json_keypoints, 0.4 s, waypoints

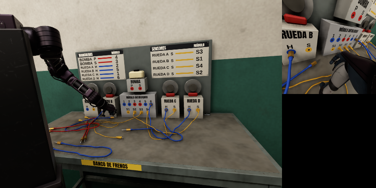R 338 -431 58, 43 1 -90, 1 -100 -1, 38, tips 13 4 99, 13 74 99, 5 36 63, -8 33 56, -18 33 50. Base. Camera -688 -199 423, 88 -41 -22, -44 -90 -7
{"arm": {"points": [286.9, -432.6, 167.0, 337.7, -401.8, 58.7, 338.3, -460.3, 58.1], "thumb": [12.8, 4.2, 98.6], "index": [12.9, 74.4, 99.1], "middle": [4.7, 36.3, 62.6], "ring": [-8.5, 33.5, 55.7], "little": [-17.9, 32.6, 49.7]}, "base": [0.0, 0.0, 0.000]}

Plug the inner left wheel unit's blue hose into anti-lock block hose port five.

{"arm": {"points": [300.0, -431.9, 159.2, 359.3, -423.1, 53.0, 345.8, -465.2, 51.2], "thumb": [12.9, 12.0, 90.4], "index": [12.8, 66.7, 91.3], "middle": [5.7, 36.3, 62.6], "ring": [-8.5, 34.5, 55.7], "little": [-17.9, 32.6, 50.7]}}
